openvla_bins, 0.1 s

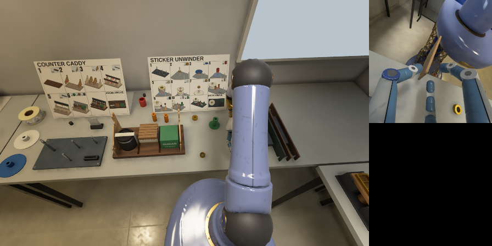R 229 124 721, 5 100 -4, -100 5 2, 38, tips 0 -27 147, 24 14 146, -23 13 147. Base. Camera 743, 0 -60 -80

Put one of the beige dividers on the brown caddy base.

128 135 128 128 128 128 52 128 123 130 135 132 130 122 132 131 128 128 128
